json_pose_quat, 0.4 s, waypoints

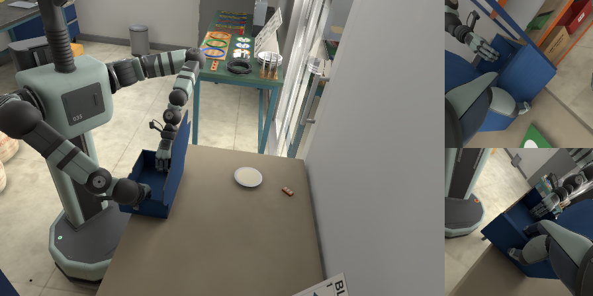R 487 -77 862, -1 1 -100, -50 86 1, 16, tips 14 28 103, 17 57 105, 3 58 105, -11 57 102. L 385 119 834, 1 -2 -100, -48 88 -2, 17, tips 13 -24 105, 17 -55 104, 3 -53 104, -10 -50 102. Base. Camera 1037 -448 1628, -44 65 -62, 78 61 9
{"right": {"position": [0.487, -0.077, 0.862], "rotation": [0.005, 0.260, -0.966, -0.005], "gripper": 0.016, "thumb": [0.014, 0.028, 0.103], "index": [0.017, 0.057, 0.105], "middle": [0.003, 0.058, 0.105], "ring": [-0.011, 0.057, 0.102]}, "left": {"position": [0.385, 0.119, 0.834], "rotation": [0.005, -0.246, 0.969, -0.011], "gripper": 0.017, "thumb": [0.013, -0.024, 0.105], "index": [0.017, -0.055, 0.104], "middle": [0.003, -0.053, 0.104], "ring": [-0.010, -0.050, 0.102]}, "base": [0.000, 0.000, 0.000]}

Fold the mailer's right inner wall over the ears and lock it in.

{"right": {"position": [0.490, -0.078, 0.862], "rotation": [0.002, 0.256, -0.967, -0.004], "gripper": 0.001, "thumb": [0.019, 0.065, 0.081], "index": [0.017, 0.032, 0.095], "middle": [0.004, 0.045, 0.101], "ring": [-0.010, 0.051, 0.101]}, "left": {"position": [0.383, 0.122, 0.824], "rotation": [0.001, -0.246, 0.969, 0.000], "gripper": 0.003, "thumb": [0.013, -0.031, 0.103], "index": [0.017, -0.052, 0.104]}}
